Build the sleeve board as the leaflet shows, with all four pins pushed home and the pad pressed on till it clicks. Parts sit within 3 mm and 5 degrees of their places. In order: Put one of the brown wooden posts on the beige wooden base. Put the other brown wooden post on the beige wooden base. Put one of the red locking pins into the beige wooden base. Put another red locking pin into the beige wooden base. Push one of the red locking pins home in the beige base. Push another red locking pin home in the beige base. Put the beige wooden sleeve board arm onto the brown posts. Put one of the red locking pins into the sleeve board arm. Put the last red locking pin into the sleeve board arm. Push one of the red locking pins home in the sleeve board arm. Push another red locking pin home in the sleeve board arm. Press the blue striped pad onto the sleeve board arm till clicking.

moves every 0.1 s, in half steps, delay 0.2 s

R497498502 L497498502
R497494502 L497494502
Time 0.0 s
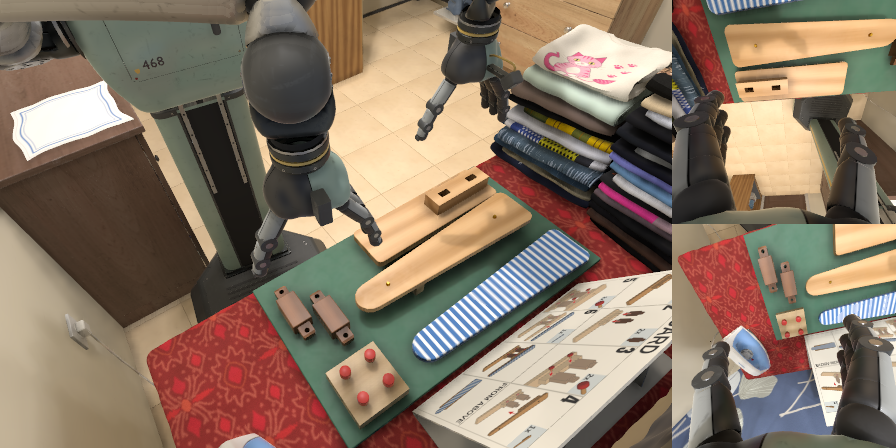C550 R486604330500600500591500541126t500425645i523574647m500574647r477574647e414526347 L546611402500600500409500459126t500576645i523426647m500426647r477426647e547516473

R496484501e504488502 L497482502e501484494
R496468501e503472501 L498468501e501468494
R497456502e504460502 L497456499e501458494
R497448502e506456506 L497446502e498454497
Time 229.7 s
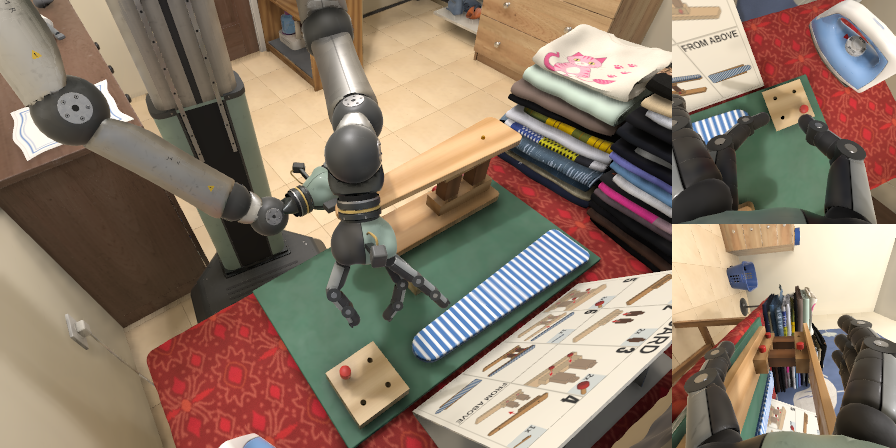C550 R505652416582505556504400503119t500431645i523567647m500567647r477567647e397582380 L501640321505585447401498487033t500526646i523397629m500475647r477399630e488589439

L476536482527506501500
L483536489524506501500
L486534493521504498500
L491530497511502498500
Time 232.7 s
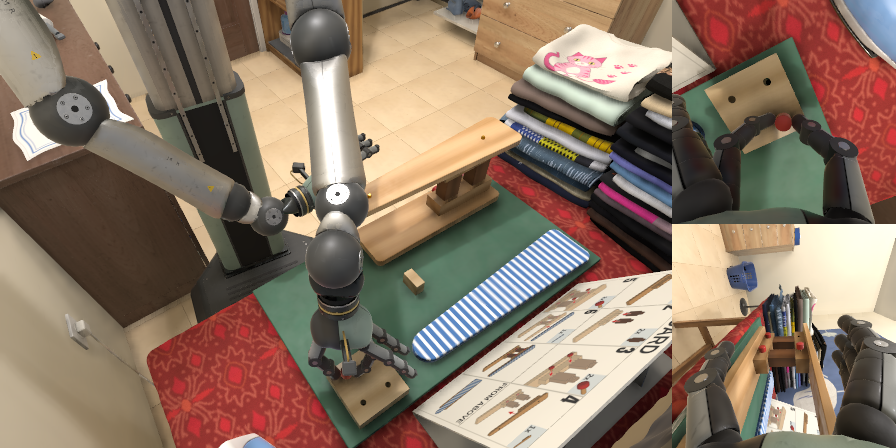C550 R505652416582505556504400503119t500431645i523567647m500567647r477567647e397582380 L493667314502596473400500494016t500517646i523397629m500483647r477400631e488579414

Lt500484492i500506505m500525488r500502501
Lt500478489m500532483r500505504
Li500506505r500506505
Li500506505m500531483r500505503
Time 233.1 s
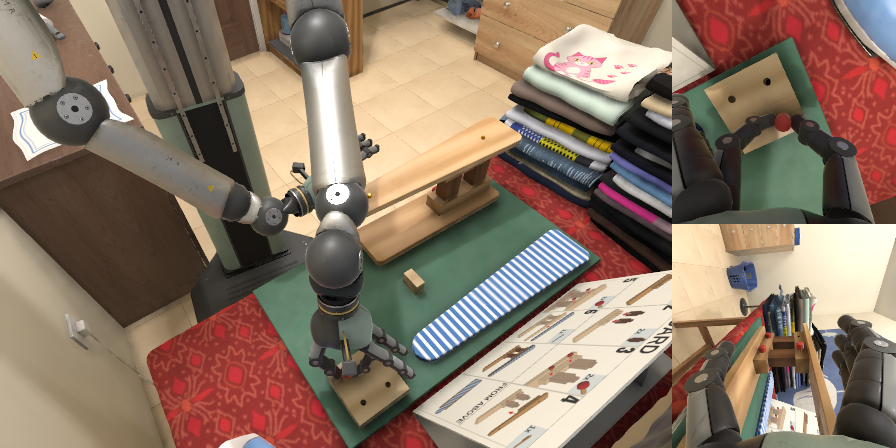C550 R505652416582505556504400503119t500431645i523567647m500567647r477567647e397582380 L493667314502596473400500494012t500515644i523402633m500485646r477405635e488579414

Li500507505r500503502
Li500507505r500502502
Li500507504r500505503
L498496501i500507504r500503502
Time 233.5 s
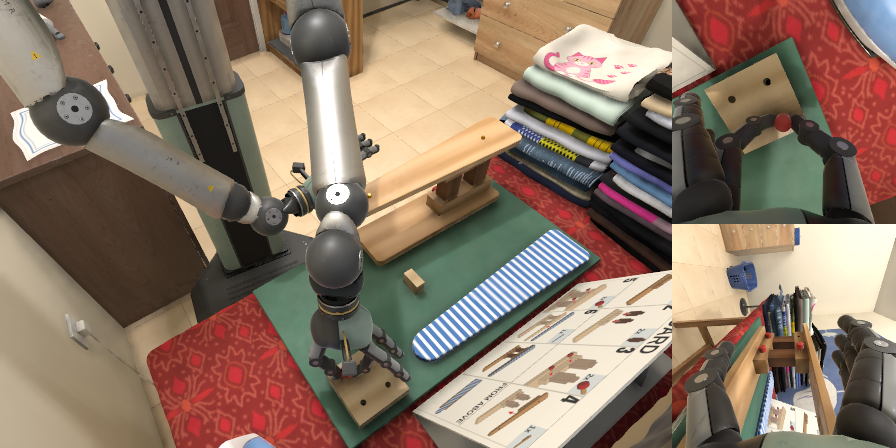C550 R505652416582505556504400503119t500431645i523567647m500567647r477567647e397582380 L493667314502596473400500494012t500515644i523409638m500485646r477409639e488579414

L498492501
L498484501i500506503r500496498
L499480503
L499476503i500505502
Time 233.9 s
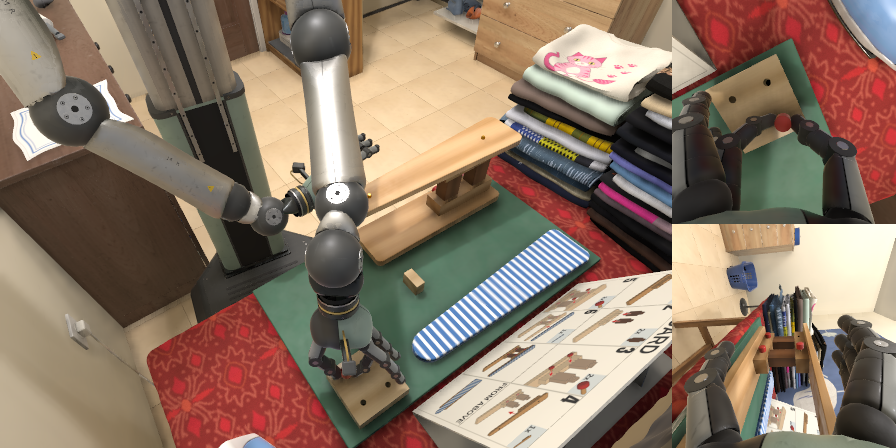C550 R505652416582505556504400503119t500431645i523567647m500567647r477567647e397582380 L493666314502596473400500494012t500515644i523416642m500485646r477415642e488580415

L499474503i500504502
L499474503r500501500
L499474503
L498474501r500502501
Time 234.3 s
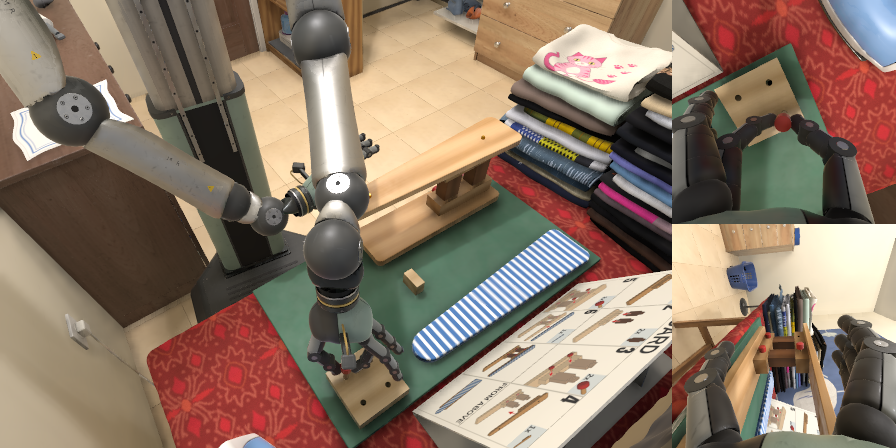C550 R505652416582505556504400503119t500431645i523567647m500567647r477567647e397582380 L493661314502596473400500494012t500515644i523421645m500485646r477412641e488581417

L498476501r500505502
L498482501
Lr500505502
Lr500505502
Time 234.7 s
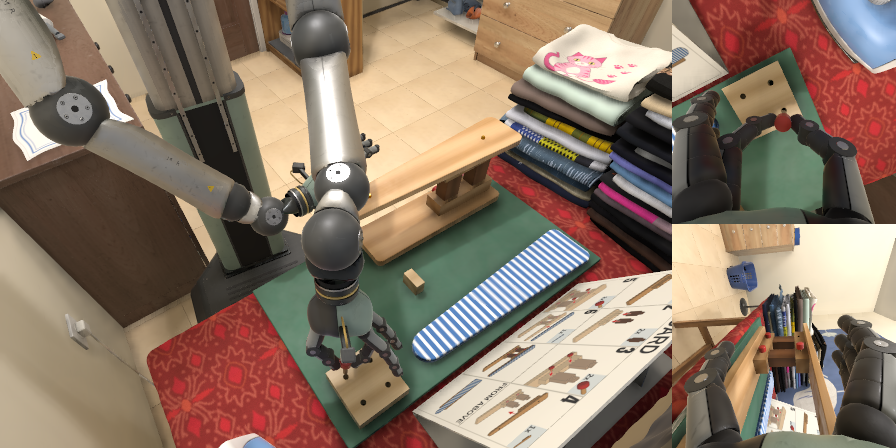C550 R505652416582505556504400503119t500431645i523567647m500567647r477567647e397582380 L493656314502596473400500494012t500515644i523422645m500485646r477417643e487582418

hold
hold
L502490506496500501500
L508480512488500501500
L514470522486498500500
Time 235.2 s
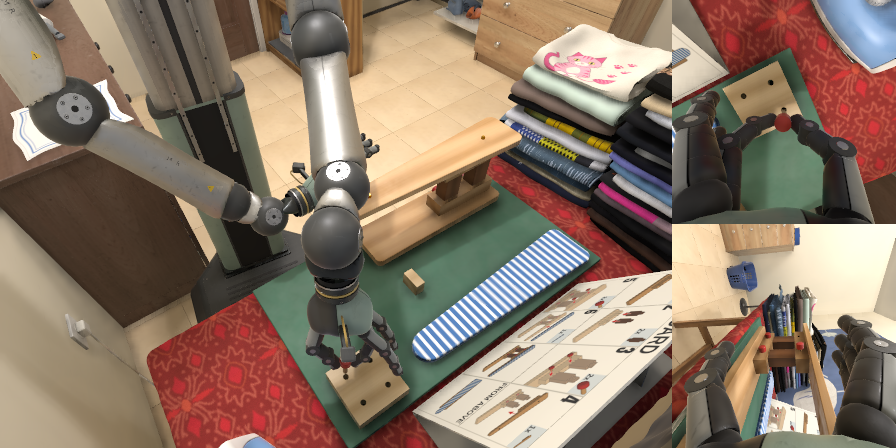C550 R505652416582505556504400503119t500431645i523567647m500567647r477567647e397582380 L493656314502596472400500494012t500515644i523422645m500485646r477422645e487582419

L519462526483498499500
L523458531480498499500
L526456536478498500500e508520569
L528454539478498500500
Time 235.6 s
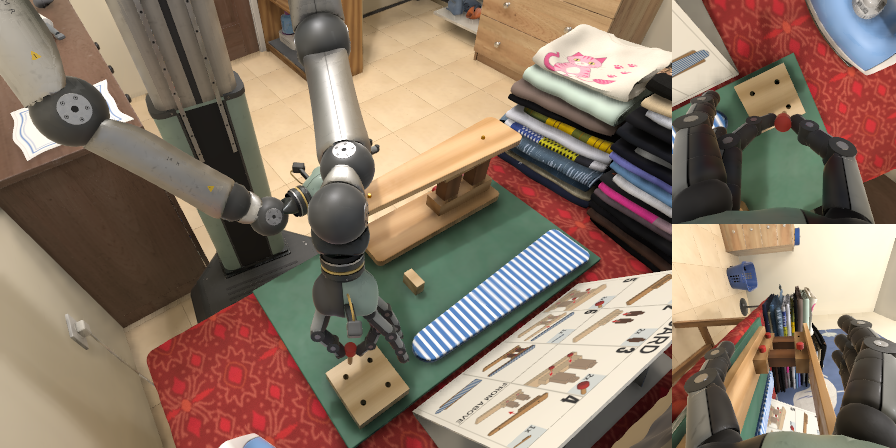C550 R505652416582505556504400503119t500431645i523567647m500567647r477567647e397582380 L496649318502592461400499493012t500515644i523422645m500485646r477422645e488588432

L528456542477496498500
L529460543477496498500
L530462545477496498500
L531464547479496497500
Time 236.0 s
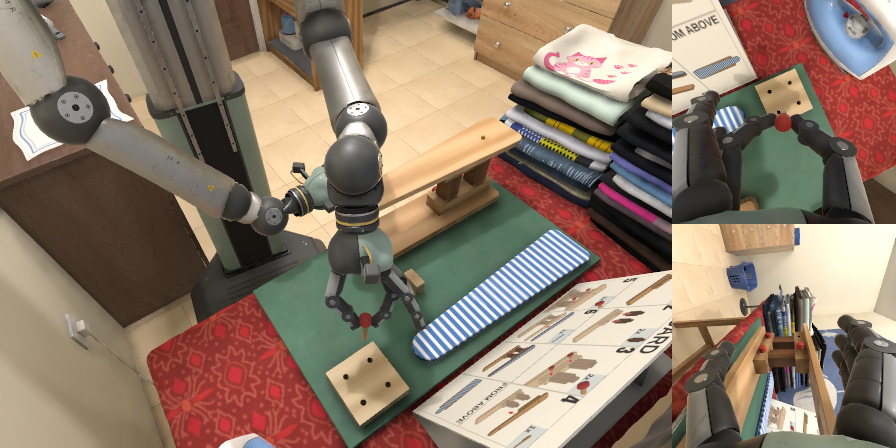C550 R505652416582505556504400503119t500431645i523567647m500567647r477567647e397582380 L502640326504585447400499491012t500515644i523422645m500485646r477422645e488591448

L530468549478496495500e508502574
L534470552478494495500
L534472554479494497500
L536472558481494496500
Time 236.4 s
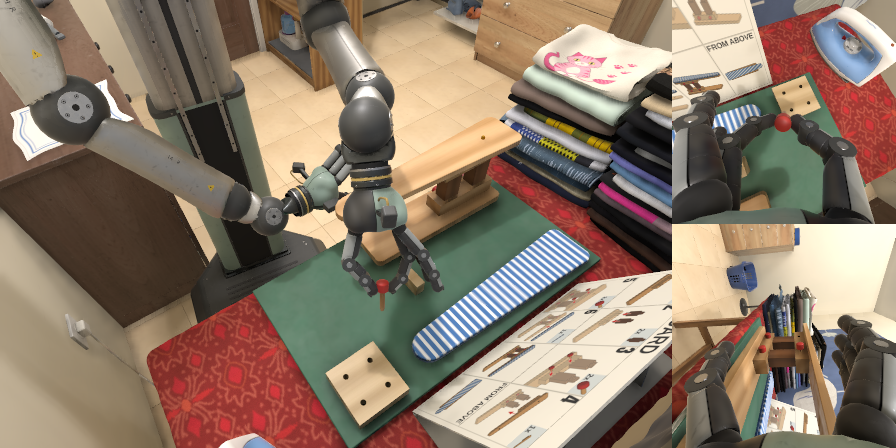C550 R505652416582505556504400503119t500431645i523567647m500567647r477567647e397582380 L510632336508575434401499488012t500515644i523422645m500485646r477422645e489592465

L539474563481494493500
L542474568481494493500
L543474572481492493500e499476582
L545476576483492492500
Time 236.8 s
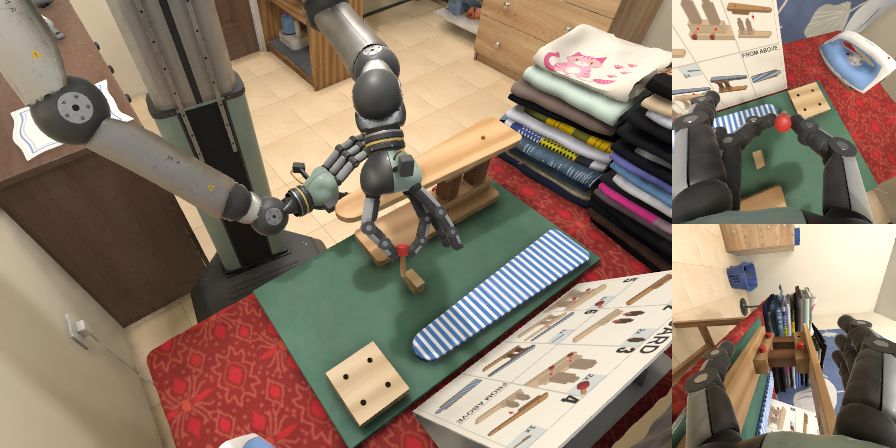C550 R505652416582505556504400503119t500431645i523567647m500567647r477567647e397582380 L518626349513564424401501483012t500515644i523422645m500485646r477422645e488589482

L546476577483492492500
L545478578483492492500
L542482578486492493500
L539486577486492493500
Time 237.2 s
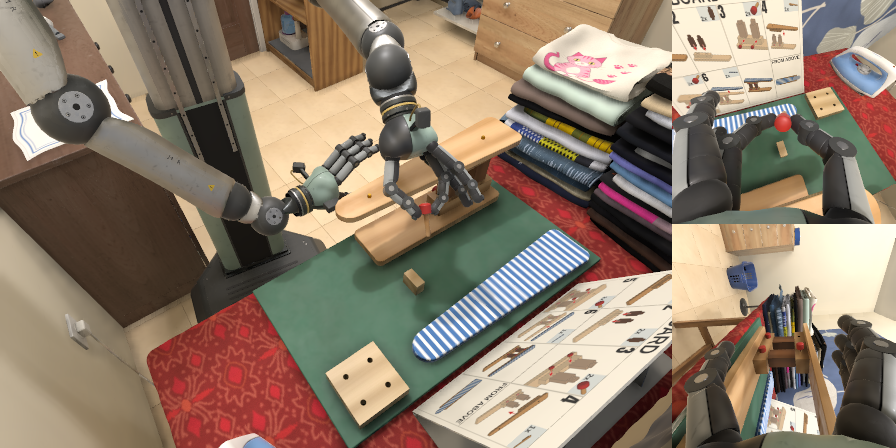C550 R505652416582505556504400503119t500431645i523567647m500567647r477567647e397582380 L530620367522552417403504477012t500515644i523422645m500485646r477422645e486582499

L537488574486492493500
L534490573487494494500
L529494569487494494500
L525498567487494494500
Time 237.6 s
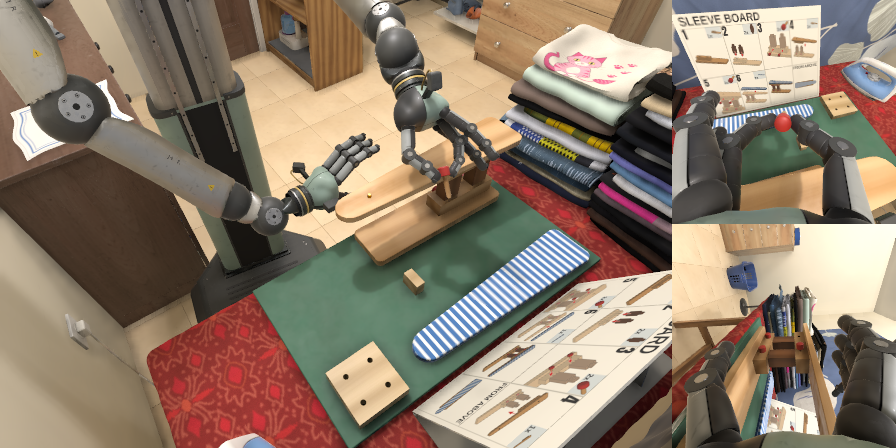C550 R505652416582505556504400503119t500431645i523567647m500567647r477567647e397582380 L538618381528543414404506472012t500515644i523422645m500485646r477422645e482575512

L523500567488494496500
L519500569488496496500
L516500568488496496500
L515502567488494496500
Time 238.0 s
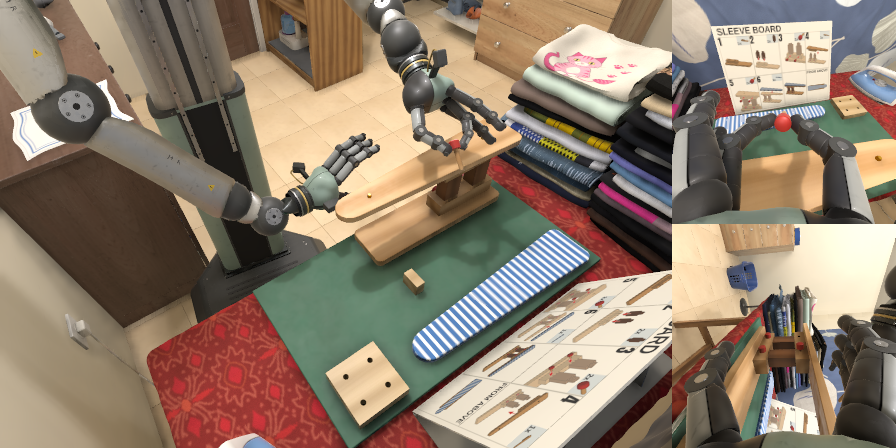C550 R505652416582505556504400503119t500431645i523567647m500567647r477567647e397582380 L544617398533533412406506467012t500515644i523422645m500485646r477422645e477569519

L513502566488494496500
L511502567488496496500
L511504564488496496500
L509504561487494494500
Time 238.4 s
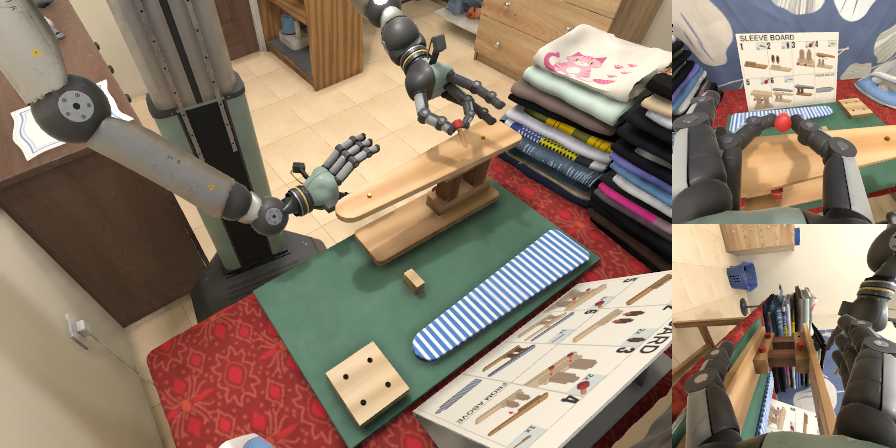C550 R505652416582505556504400503119t500431645i523567647m500567647r477567647e397582380 L547618411537525410407505463012t500515644i523422645m500485646r477422645e472563524

L507504558487494494500
L505506554488496496500
L504506550488496496500
L503508541486496497500
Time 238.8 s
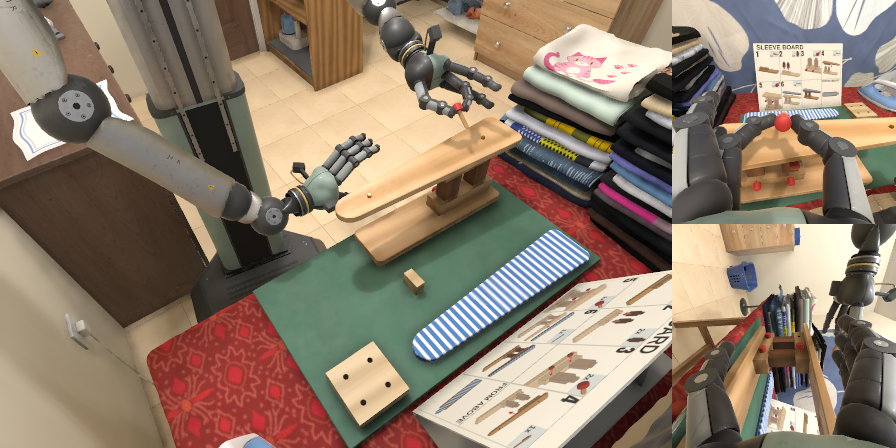C550 R505652416582505556504400503119t500431645i523567647m500567647r477567647e397582380 L550619424541516410409505460012t500515644i523422645m500485646r477422645e468561526

L500510536486496497500
L499514534488496496500
L498518533488496496500
L498524530489496498500
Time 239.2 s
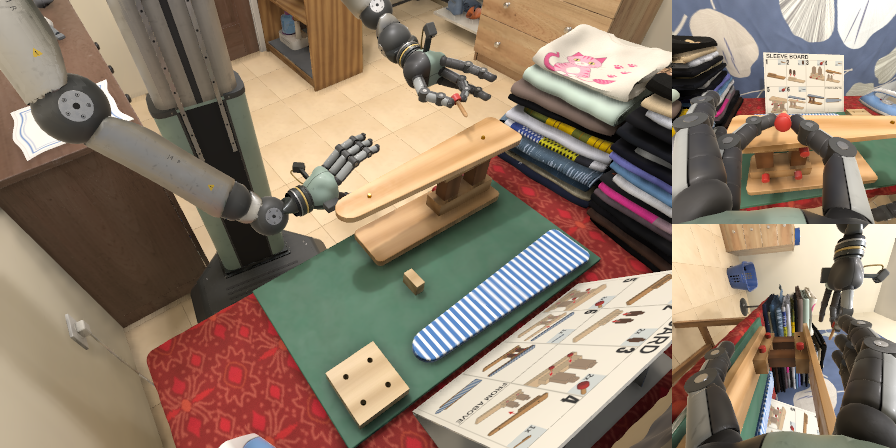C550 R505652416582505556504400503119t500431645i523567647m500567647r477567647e397582380 L551621433544505410410503456012t500515644i523422645m500485646r477422645e466562525

L497528528489496498500
L496532527489494498500
L497534524490494499500
L499536520490494499500
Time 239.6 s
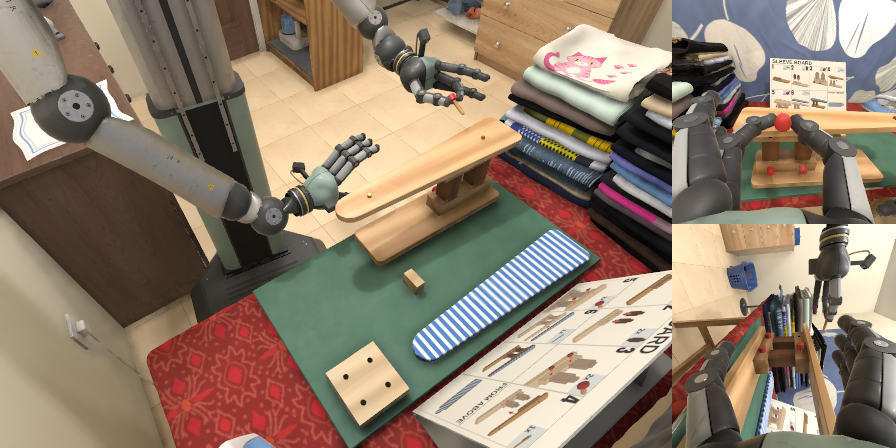C550 R505652416582505556504400503119t500431645i523567647m500567647r477567647e397582380 L551626439546497411411501454012t500515644i523422645m500485646r477422645e466566521

L500536514492494498500
L499534510492494498500
L501532504491496497500
L500532500490496499500
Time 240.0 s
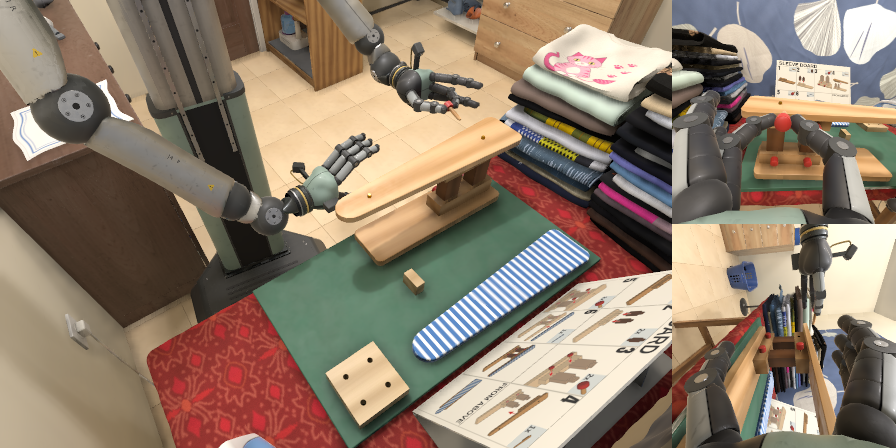C550 R505652416582505556504400503119t500431645i523567647m500567647r477567647e397582380 L551634443550491414414499450012t500515644i523422645m500485646r477422645e468572515

L502532496490494499500
L502530496492494498500
L503526493492494498500
L506518491492496498500
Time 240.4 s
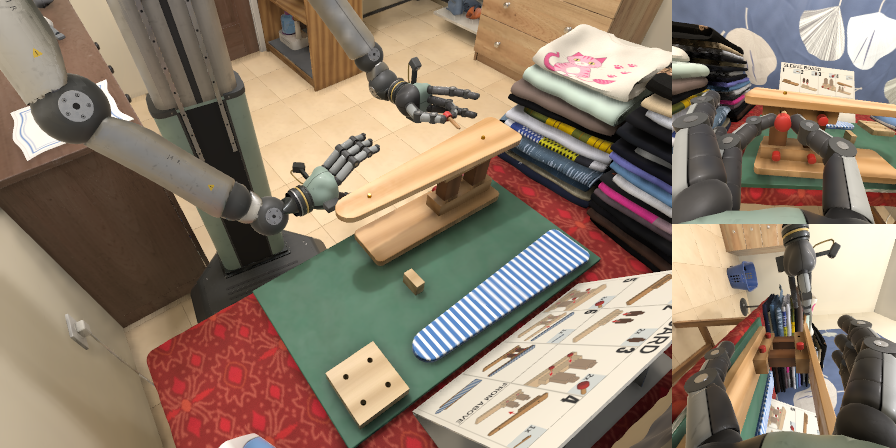C550 R505652416582505556504400503119t500431645i523567647m500567647r477567647e397582380 L551641443553484417416496447012t500515644i523422645m500485646r477422645e472578508

L507512488492496498500
L508506487493496497500
L506502487493498497500
L507500488
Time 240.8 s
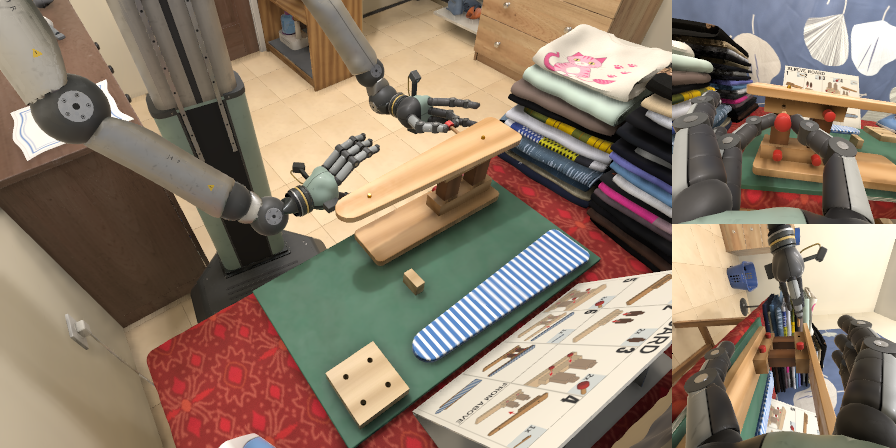C550 R505652416582505556504400503119t500431645i523567647m500567647r477567647e397582380 L553645441556478420417493444012t500515644i523422645m500485646r477422645e475582501

L504500492
L501498494
hold
hold
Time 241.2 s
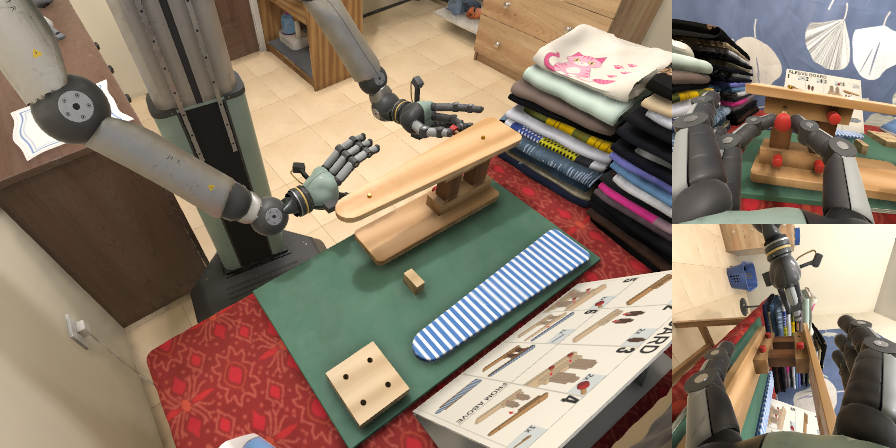C550 R505652416582505556504400503119t500431645i523567647m500567647r477567647e397582380 L555646439556476421417493444012t500515644i523422645m500485646r477422645e477583499

L497498502
L498498501
L501496497
L501492494499500498500
L502492492
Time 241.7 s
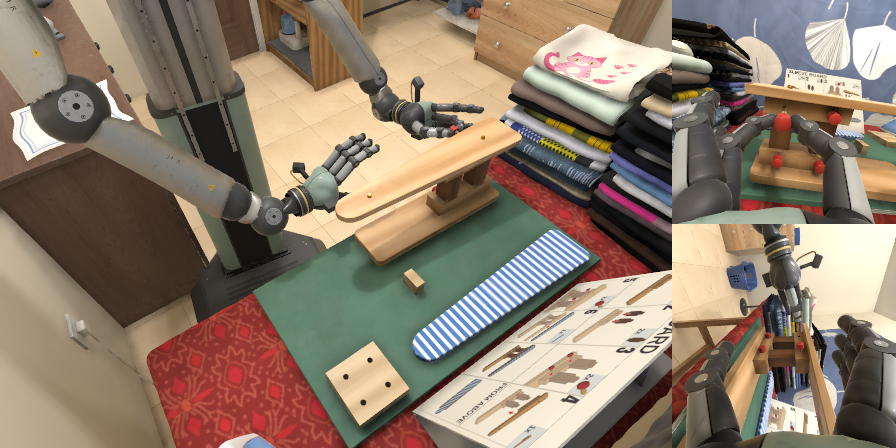C550 R505652416582505556504400503119t500431645i523567647m500567647r477567647e397582380 L555646438556476421417493444012t500515644i523422645m500485646r477422645e477583499

L503496491
L503498491
L504498492
L503498493
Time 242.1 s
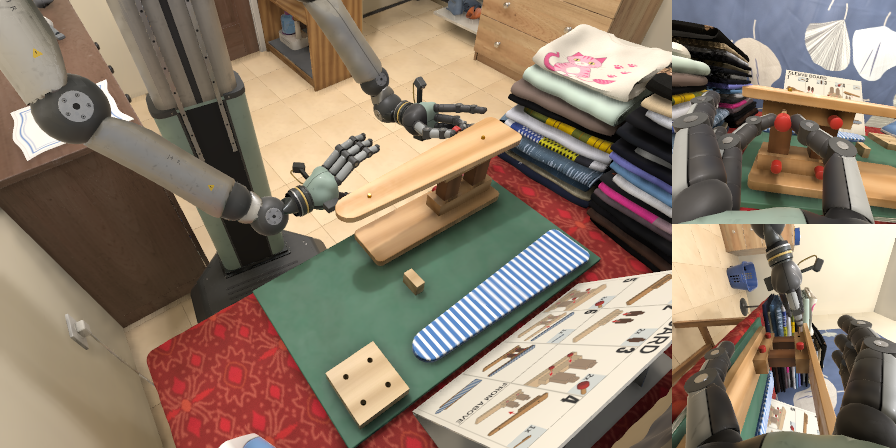C550 R505652416582505556504400503119t500431645i523567647m500567647r477567647e397582380 L556645436556475421417493444012t500515644i523422645m500485646r477422645e477584498

L503498493
L501498494
L501498494
L501498494
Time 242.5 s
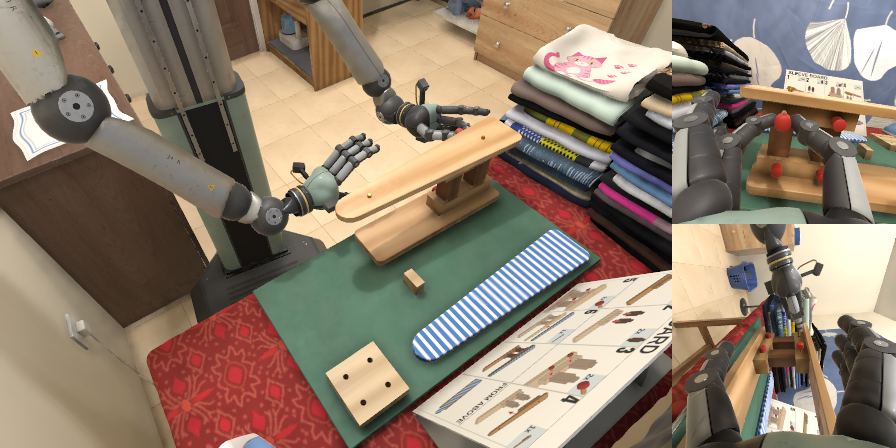C550 R505652416582505556504400503119t500431645i523567647m500567647r477567647e397582380 L557645434556475421417493444012t500515644i523422645m500485646r477422645e478584497

L501498494
L503498493
L502498492
L502498492t500480491m500532482
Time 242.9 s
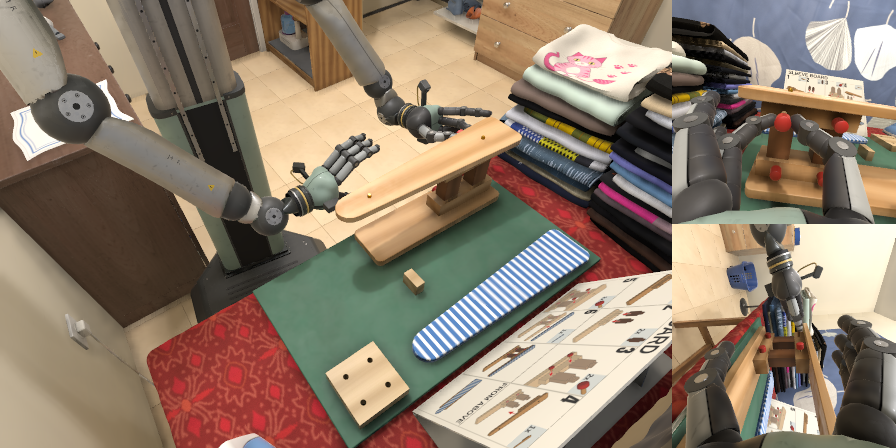C550 R505652416582505556504400503119t500431645i523567647m500567647r477567647e397582380 L558645433556475421417493444012t500515644i523422645m500485646r477422645e479584496

L503498493
L503498493
L503498493
L503498493
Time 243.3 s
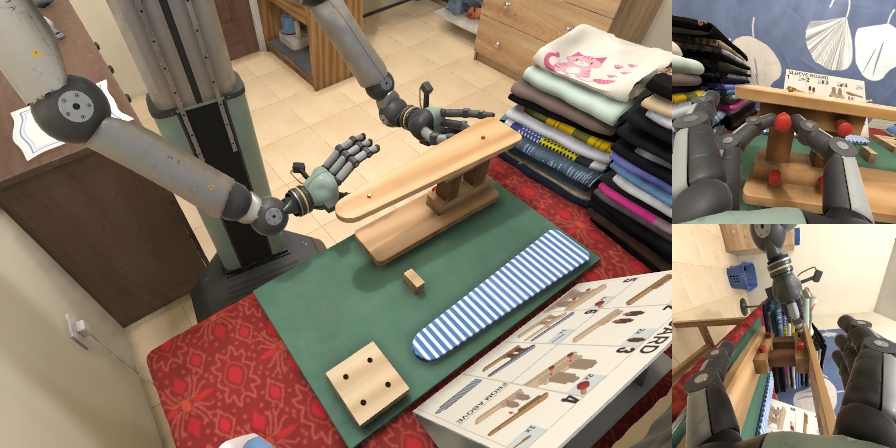C550 R505652416582505556504400503119t500431645i523567647m500567647r477567647e397582380 L559645431556475421417493444012t500515644i523422645m500485646r477422645e480585495

L501498494
L501498494
L501498494
L501496494
